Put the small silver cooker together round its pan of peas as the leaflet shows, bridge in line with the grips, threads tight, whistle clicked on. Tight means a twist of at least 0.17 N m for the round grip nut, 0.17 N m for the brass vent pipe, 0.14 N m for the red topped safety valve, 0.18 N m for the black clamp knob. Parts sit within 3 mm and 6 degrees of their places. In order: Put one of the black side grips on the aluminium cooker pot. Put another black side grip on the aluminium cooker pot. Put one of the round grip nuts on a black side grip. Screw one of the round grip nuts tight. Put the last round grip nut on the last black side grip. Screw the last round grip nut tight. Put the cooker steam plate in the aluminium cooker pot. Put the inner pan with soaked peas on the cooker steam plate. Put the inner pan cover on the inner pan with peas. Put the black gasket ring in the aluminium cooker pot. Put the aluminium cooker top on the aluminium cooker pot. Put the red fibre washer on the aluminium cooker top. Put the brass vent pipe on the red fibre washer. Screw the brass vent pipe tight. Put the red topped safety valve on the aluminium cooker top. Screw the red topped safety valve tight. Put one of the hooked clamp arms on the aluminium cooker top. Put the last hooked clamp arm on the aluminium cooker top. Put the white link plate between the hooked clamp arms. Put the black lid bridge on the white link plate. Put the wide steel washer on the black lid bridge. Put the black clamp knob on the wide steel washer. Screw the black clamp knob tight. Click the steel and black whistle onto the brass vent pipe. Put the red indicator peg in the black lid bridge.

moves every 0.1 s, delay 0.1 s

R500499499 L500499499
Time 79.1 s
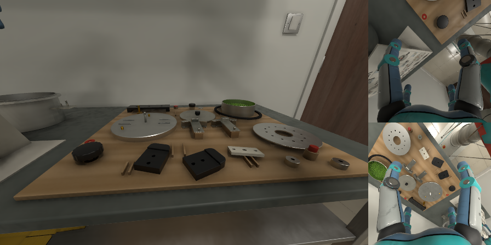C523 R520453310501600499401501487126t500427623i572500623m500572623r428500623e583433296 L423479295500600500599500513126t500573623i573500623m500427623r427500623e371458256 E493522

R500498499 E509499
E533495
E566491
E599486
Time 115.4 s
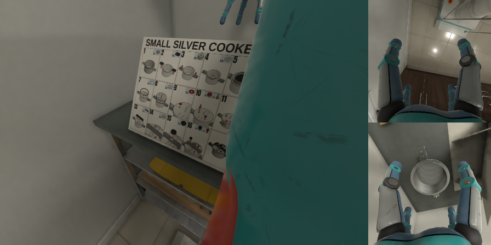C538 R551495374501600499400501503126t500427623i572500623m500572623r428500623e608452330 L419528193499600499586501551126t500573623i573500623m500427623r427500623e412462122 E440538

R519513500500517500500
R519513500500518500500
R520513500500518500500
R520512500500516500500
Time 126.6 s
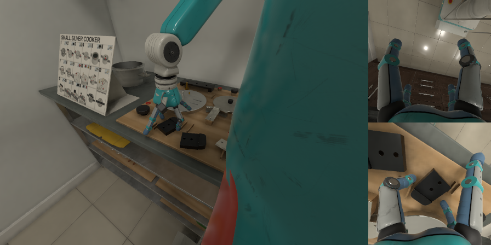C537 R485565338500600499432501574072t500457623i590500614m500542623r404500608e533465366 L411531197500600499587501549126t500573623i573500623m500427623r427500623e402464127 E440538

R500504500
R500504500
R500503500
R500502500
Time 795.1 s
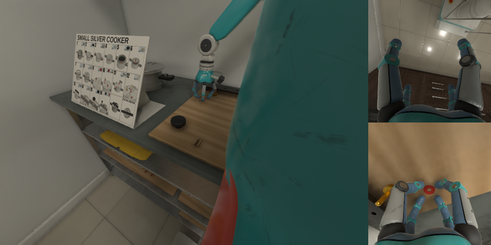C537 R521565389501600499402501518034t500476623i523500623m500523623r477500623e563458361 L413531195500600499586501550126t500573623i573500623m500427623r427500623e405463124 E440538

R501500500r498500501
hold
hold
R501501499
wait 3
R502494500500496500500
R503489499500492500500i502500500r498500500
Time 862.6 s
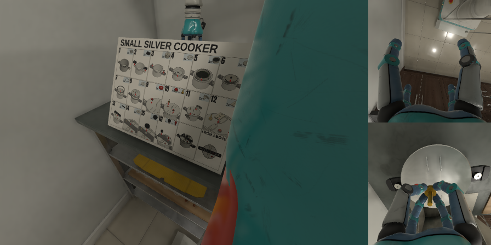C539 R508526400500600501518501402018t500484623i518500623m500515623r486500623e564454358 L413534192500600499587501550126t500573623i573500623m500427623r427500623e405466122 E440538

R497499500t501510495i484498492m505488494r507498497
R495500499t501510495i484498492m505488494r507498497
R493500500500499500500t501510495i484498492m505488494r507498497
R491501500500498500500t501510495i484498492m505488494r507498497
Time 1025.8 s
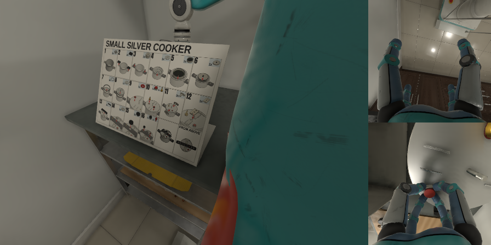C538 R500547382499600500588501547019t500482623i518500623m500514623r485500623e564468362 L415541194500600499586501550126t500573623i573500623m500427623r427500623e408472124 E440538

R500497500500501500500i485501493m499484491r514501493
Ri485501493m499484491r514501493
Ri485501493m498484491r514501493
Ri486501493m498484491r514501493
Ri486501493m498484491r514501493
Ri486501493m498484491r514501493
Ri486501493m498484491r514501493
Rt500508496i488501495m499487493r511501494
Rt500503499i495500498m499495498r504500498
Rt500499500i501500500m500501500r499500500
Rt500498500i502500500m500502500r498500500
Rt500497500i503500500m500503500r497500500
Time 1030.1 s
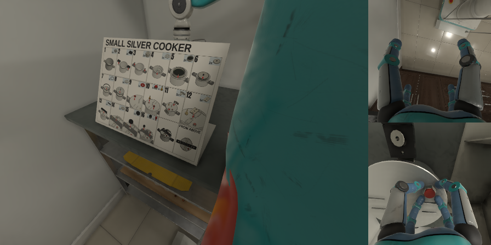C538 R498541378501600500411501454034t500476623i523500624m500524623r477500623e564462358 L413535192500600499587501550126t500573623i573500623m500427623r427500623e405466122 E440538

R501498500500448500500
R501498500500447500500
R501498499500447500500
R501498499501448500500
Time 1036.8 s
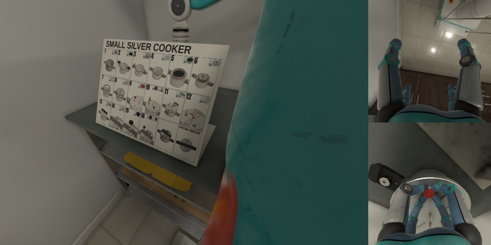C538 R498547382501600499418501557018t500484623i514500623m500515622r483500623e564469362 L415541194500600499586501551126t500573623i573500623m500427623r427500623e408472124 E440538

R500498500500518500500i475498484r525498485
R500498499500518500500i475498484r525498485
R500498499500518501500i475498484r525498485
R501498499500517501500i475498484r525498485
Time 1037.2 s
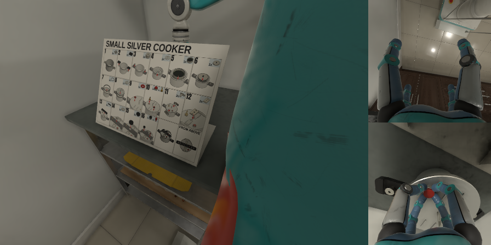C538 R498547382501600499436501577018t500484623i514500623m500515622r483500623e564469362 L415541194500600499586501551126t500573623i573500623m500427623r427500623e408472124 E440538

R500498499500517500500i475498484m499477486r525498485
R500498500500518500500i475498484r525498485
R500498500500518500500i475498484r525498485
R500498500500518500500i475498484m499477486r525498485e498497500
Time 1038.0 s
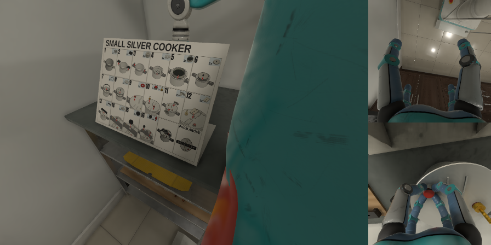C538 R498541379500600499486501599018t500484623i514500623m500515622r483500623e563462358 L413535192500600499587501550126t500573623i573500623m500427623r427500623e405466122 E440538

R501498500500518501500i475498484m499477486r525498485
R501498499500518500500i475498484r525498485
R500498499500518500500i475498484m499477486r525498485
R501498499500518500500i475498484m499477486r525498485
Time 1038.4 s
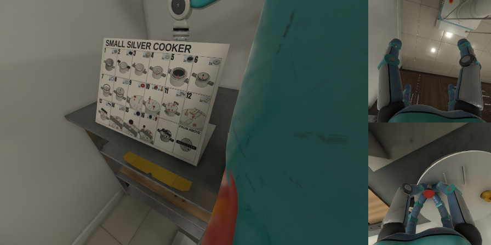C538 R498541379499600499514501599018t500484623i514500623m500515622r483500623e563462358 L413535192500600499587501550126t500573623i573500623m500427623r427500623e405466121 E440538

R501498499500518500500i475498484m499477486r525498485
R501498499500518500500i475498484m499476485r525498485
R501498499500518500500i475498484m499476485r525498485
R500498499500517500500i475498484m499477486r525498485
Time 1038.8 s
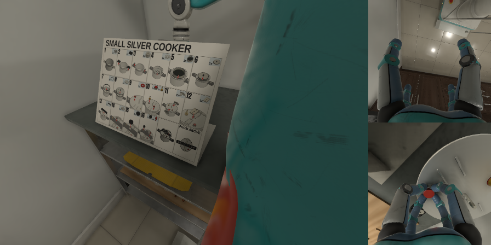C538 R498541379499600499540501592018t500484623i515500623m500515622r483500623e563462358 L413535192500600499587501550126t500573623i573500623m500427623r427500623e405466121 E440538

R500498499500517500500i475498484m499477486r525498485
R501498499500518500500i475498484m499476485r525498485
R501498499500518500500i475498484m499476485r525498485
R501498499500518500500i475498484m499477486r525498485
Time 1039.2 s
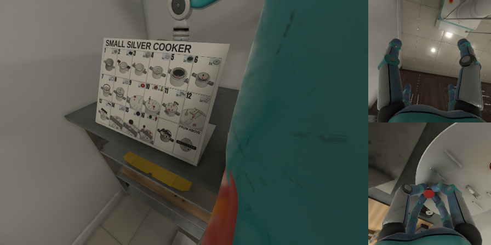C538 R498541379499600499563501578018t500484623i515500623m500515622r483500623e563463358 L413535192500600499587501550126t500573623i573500623m500427623r427500623e405466121 E440538

R501498499500518500500i475498484m499477486r525498485
R501498499500518500500i475498484m499477486r525498485
R501497499500518500500i475498484m499477485r525498485
R501497499501518500500i475498484m499477485r525498485
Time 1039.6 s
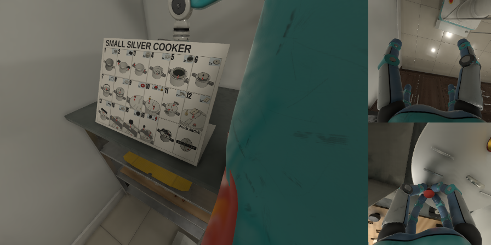C538 R499541379499600500582501558018t500484623i515500623m500515622r483500623e563463358 L413535192500600499587501550126t500573623i573500623m500427623r427500623e405466121 E440538

R501497499501514500500i475498484m499477486r525498485
R501497499500507500500i475498484m499477486r525498485
Ri475498484m499477486r525498485
R501499500500500500500i475498484m499477486r525498485
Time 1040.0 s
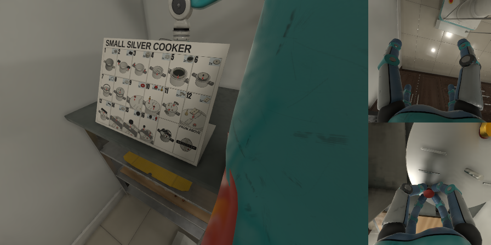C538 R499541378499600500590501544018t500484623i515500623m500515622r483500623e564463358 L413535192500600499587501550126t500573623i573500623m500427623r427500623e405466121 E440538

Ri475498484m499477486r525498485
Ri475498484m499477486r525498485
Ri475498484m499477486r525498485
Ri475498484m499477486r525498485
Ri475498484m499477486r525498485
Ri475498484m499477486r525498485
Ri475498484m499477486r525498485
Ri475498484m499477486r525498485
Ri475498484m499477486r525498485
Ri475498484m499477486r525498485
Ri475498484m499477486r525498485
Ri475498484m499477486r525498485
Ri475498484m499477486r525498485
Ri475498484m499477486r525498485
Ri475498484m499477486r525498485
R501498500500501500500i475498484m499477486r525498485
R501498500500503500500i475498484m499477486r525497485
R500499500500504500500i475498484m499477486r525497485
R500499500501504500500i475498484m499477486r525497485
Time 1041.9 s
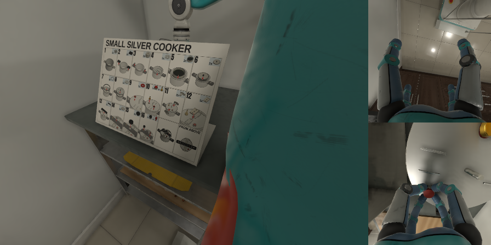C538 R499541378499600500590501543018t500484623i515500623m500515622r483500623e564463358 L413535192500600499587501550126t500573623i573500623m500427623r427500623e405466122 E440538

R500499500501504500500i475497484m499477486r525497485
R500499499500504500500i475497484m499477486r525497485
R500499499500504500500i475497484m499477486r525497485
R500499500500504500500i475497484m499477486r525497485
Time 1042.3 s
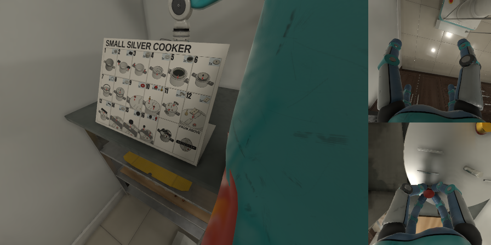C538 R499547382499600501592501539018t500484623i515500623m500515622r483500623e564468362 L415540194500600499586501551126t500573623i573500623m500427623r427500623e408472124 E440538

R500499499500503500500i475497484m499477486r525497485
R500499499500504500500i475497484m499477486r525497485
Ri475497484m499477486r525497485
R500499499500502500500i475497484m499477486r525497485
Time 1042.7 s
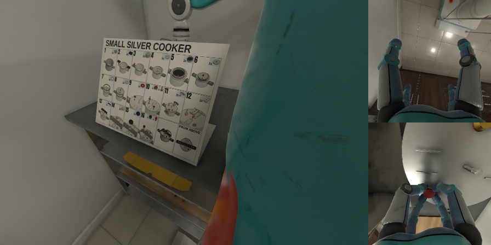C538 R499541378499600501594501533018t500484623i515500623m500515622r483500623e563463358 L413535192500600499587501550126t500573623i573500623m500427623r427500623e405466122 E440538

Ri475497484m499477486r525497485
R500498499500502500500i475497484m499477486r525497485
Ri475497484m499477486r525497485
R500498499500502500500i475497484m499477486r525497485
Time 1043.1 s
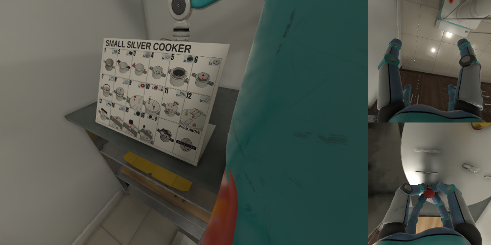C538 R499541378499600501595501531018t500484623i515500623m500515622r483500623e563463358 L413535192500600499587501550126t500573623i573500623m500427623r427500623e405466122 E440538

Ri475497484m499477486r525497485
R500498500500502500500i475497484m499477486r525497485
Ri475497484m499477486r525497485
R501498500500502500500i475497484m499477486r525497485
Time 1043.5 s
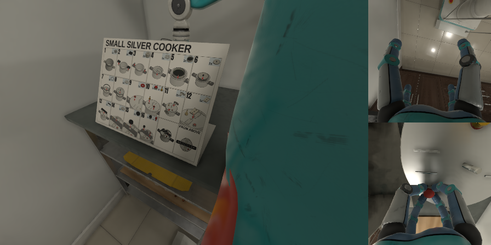C538 R498541378499600501596501530018t500484623i515500623m500515622r483500623e563463358 L413535192500600499587501550126t500573623i573500623m500427623r427500623e405466122 E440538

Ri475497484m499477486r525497485
R501498500500502500500i475497484m499477486r525497485
Ri475497484m499477486r525497485
R501498501500502500500i475497484m499477486r525497485
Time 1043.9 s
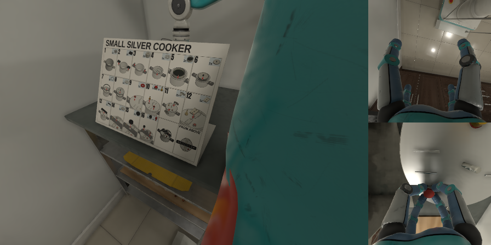C538 R499541378499600501596501528018t500484623i515500623m500515622r483500623e563463358 L413535192500600499587501550126t500573623i573500623m500427623r427500623e405466122 E440538

Ri475497484m499477486r525497485
R501498501500502500500i475497484m499477486r525497485
Ri475497484m499477486r525497485
R501498501501502500500i475497484m499477486r525497485
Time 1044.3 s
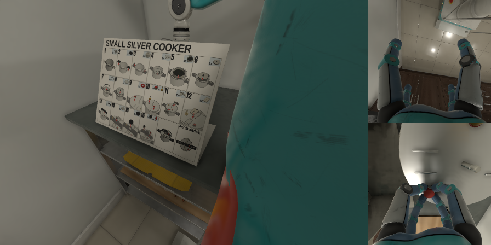C538 R499541378499600500596501526018t500484623i514500623m500515622r483500623e563463358 L413535192500600499587501550126t500573623i573500623m500427623r427500623e405466122 E440538

Ri475497484m499477486r525497485
Ri475497484m499477486r525497485
Ri475497484m499477486r525497485
Ri475497484m499477486r525497485
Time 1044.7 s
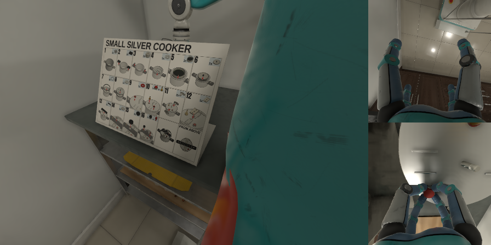C538 R499541378499600501597501525018t500484623i514500623m500515622r483500623e563463358 L413535192500600499587501550126t500573623i573500623m500427623r427500623e405466122 E440538

Ri475497484m499477486r525497485
Ri475497484m499477486r525497485
Ri475497484m499477486r525497485
Ri475497484m499477486r525497485
Ri475497484m499477486r525497485
Ri475497484m499477486r525497485
Ri475497484m499477486r525497485
Ri475497484m499477486r525497485
Ri475497484m499477486r525497485
Ri475497484m499477486r525497485
Ri475497484m499477486r525497485
Ri475497484m499477486r525497485
Ri475497484m499477486r525497485
Ri475497484m499477486r525497485
Ri475497484m499477486r525497485
Ri475497484m498477486r525497485
Ri475497484m498477486r525497485
Ri475497484m498477486r525497485
Ri475497484m498477486r525497485
Ri475497484m498477486r525497485
Ri475497484m498477486r525497485
R501498500500500500500i475497484m498477486r525497485
R501498501500499500500i475497484m498477486r525497485
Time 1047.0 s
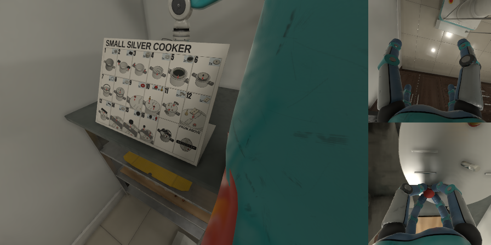C538 R499541378499600501597501525018t500484623i514500623m500515622r483500623e563463358 L413535192500600499587501550126t500573623i573500623m500427623r427500623e405466122 E440538

R501498501500498500500i475497484m498477486r525497485
Ri475497484m498477486r525497485
Ri475497484m498477486r525497485
Ri475497484m498477486r525497485
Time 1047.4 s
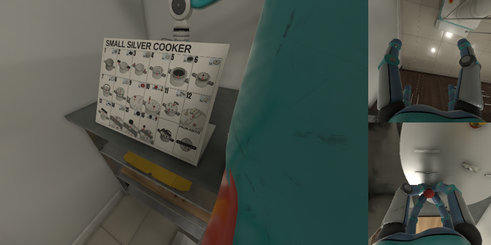C538 R499541379499600501596501528021t500482624i516500623m500516623r482500624e563463358 L413535192500600499587501550126t500573623i573500623m500427623r427500623e405466122 E440538

Ri475497484m498477486r525497485
Rt500510495i487498493m499488494r514498494
Rt500501500i499500500m500499500r501500500
Rt500498500i501500500m500501500r499500500
Rt500498500i503500500m500503500r498500500
Rt500497499i503500499m500503499r497500499
Rt500495499i507500499m500506499r495500499
Ri506500500m500505500r494500499
Rt500497500m500504501r497500500
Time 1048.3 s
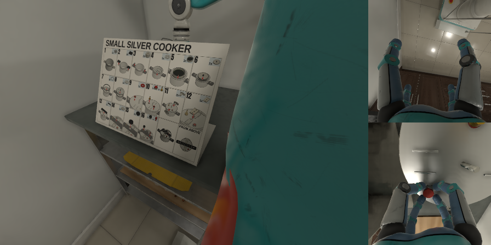C538 R499541379499600501596501528027t500479623i519500623m500519622r479500623e563463358 L413535192500600499587501550126t500573623i573500623m500427623r427500623e405466122 E440538

hold
hold
Ri501500500m500501500
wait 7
R500495499500499500500
R501492499500498500500
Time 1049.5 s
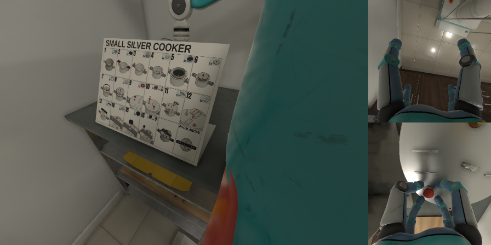C538 R499541379499600501596501528034t500476623i524500623m500524623r476500623e563463358 L413535192500600499587501550126t500573623i573500623m500427623r427500623e405466122 E440538

R501489499500497500500
R500488499500495500500
R500487500500494500500
R501486501500493500500
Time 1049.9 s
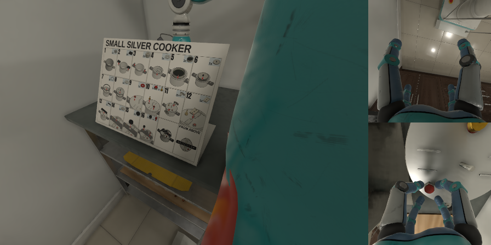C538 R498537378499600501594501533034t500476623i524500623m500524623r476500623e564461358 L413535192500600499587501550126t500573623i573500623m500427623r427500623e405466122 E440538

R500488502500489500500
R500490504500486500500
R499493506500484500500
R498495507500483500500
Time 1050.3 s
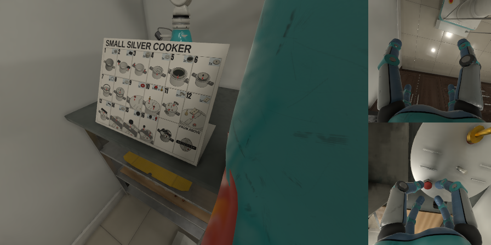C538 R498533380499600500587501549034t500476623i524500623m500524623r476500623e564460357 L413535192500600499587501550126t500573623i573500623m500427623r427500623e405466122 E440538

R498496507500482500500
R498496507500482500500
R498496507500483500500
R498496507500483500500
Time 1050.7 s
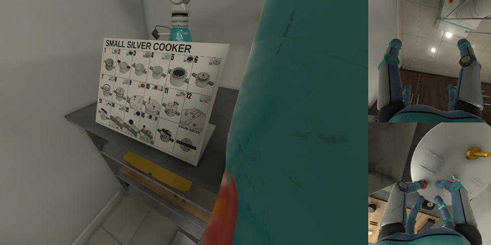C538 R497532383499600500571501571034t500476623i524500623m500524623r476500623e563461358 L413535192500600499587501550126t500573623i573500623m500427623r427500623e405466122 E440538

R499496508500482500500
R499496508500482500500
R499496508500483500500
R499496507500483500500
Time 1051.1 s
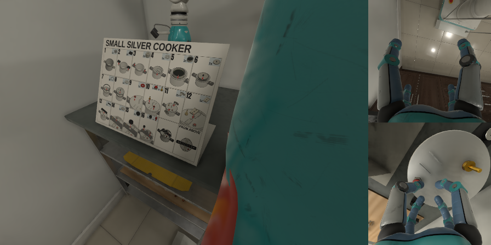C538 R496531387499600499549501587034t500476623i524500623m500524623r476500623e562462358 L413535192500600499587501550126t500573623i573500623m500427623r427500623e405466122 E440538

R498496507500482500500
R498496508500482500500
R498496509500483500500
R497496508501483500500
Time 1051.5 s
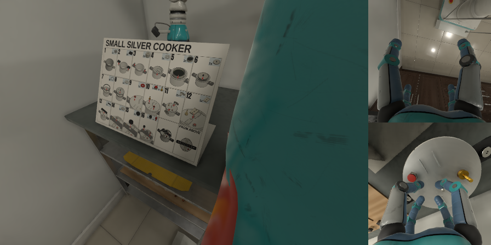C538 R495530390499600499525501597034t500476623i524500623m500524623r476500623e560463359 L413535192500600499587501550126t500573623i573500623m500427623r427500623e405466122 E440538

R497496508501482500500
R498497509500482500500
R499497508500482500500
R499497507500483500500e494498501
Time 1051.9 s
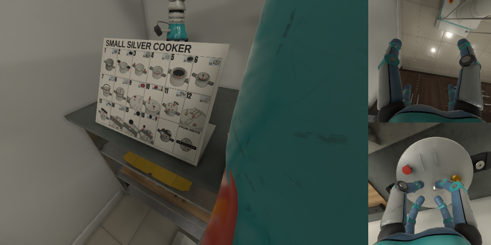C538 R494529394500600499498501600034t500476623i524500623m500524623r476500623e557464360 L413535192500600499587501550126t500573623i573500623m500427623r427500623e405466122 E440538

R499496507500485500500
R499496506500488500500
R500498504500491500500
R500498504500494500500
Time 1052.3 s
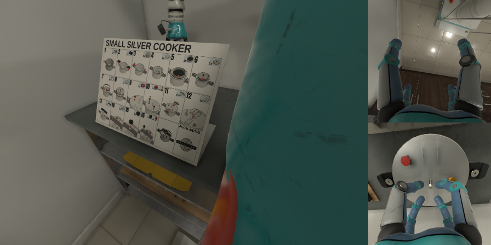C538 R493528397500600499477501597034t500476623i524500623m500524623r476500623e555464360 L413535192500600499587501550126t500573623i573500623m500427623r427500623e405466122 E440538

R500498502500497500500
hold
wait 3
R501499500t500505500i496500500m500495500r505500500
R501501500
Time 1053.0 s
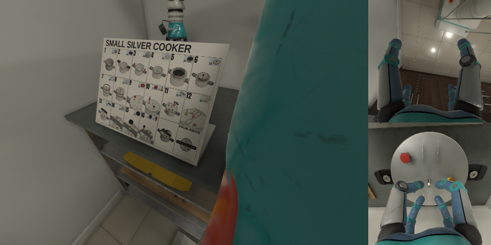C538 R493528398500600499473501596034t500476623i524500623m500524623r476500623e554465360 L413535192500600499587501550126t500573623i573500623m500427623r427500623e405466122 E440538

R501503500i496500500
R501504499i498500499m500498499r502500499
R500504499t500507497i490500496m500490496r510500496
R500504499t500502499i497500499m500497499r503500499
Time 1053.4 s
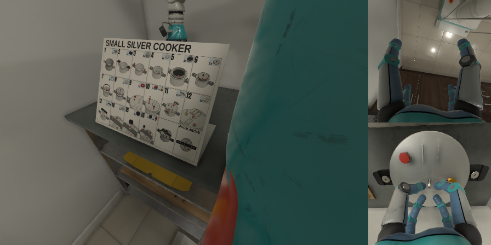C538 R493530398500600499473501596025t500481623i520500623m500519623r480500623e554465360 L413535192500600499587501550126t500573623i573500623m500427623r427500623e405466122 E440538

R501504500t500507497i490500496m500490496r510500496
R502504499t500498502i503500502m500503502r497500502
R502504499t500502500i497500499m500497499r503500499
R502504499t500496502i505500503m500506503r495500503
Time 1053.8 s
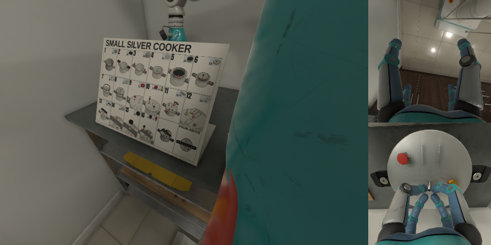C538 R493532398500600499473501596013t500486621i513500620m500512620r487500620e554466360 L413535192500600499587501550126t500573623i573500623m500427623r427500623e405466122 E440538

R501504499
R501503499
R501503500
R501504500
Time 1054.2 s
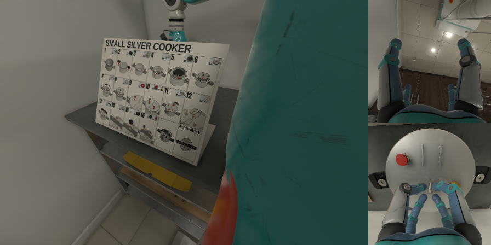C538 R494535397500600499473501596021t500483623i517500623m500517623r483500623e554467360 L413535192500600499587501550126t500573623i573500623m500427623r427500623e405466122 E440538

R500504499
R500503499
R500503499
R500503500
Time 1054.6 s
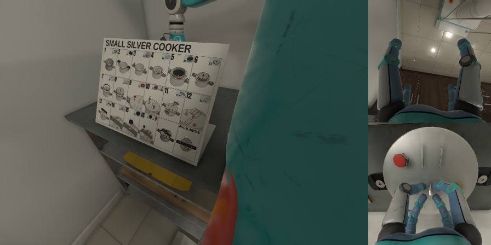C538 R494537397500600499473501596022t500482623i517500623m500518623r483500623e554468360 L413535192500600499587501550126t500573623i573500623m500427623r427500623e405466122 E440538

R500503500
R500502500
hold
hold
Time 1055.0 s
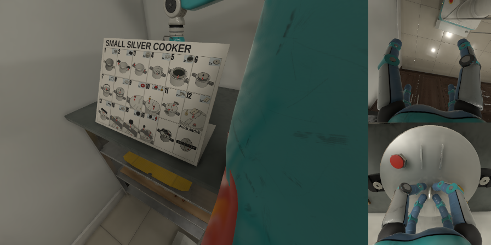C538 R493539397500600499473501596022t500482623i517500623m500518623r483500623e554469360 L413535192500600499587501550126t500573623i573500623m500427623r427500623e405466122 E440538

hold
hold
hold
R501498501
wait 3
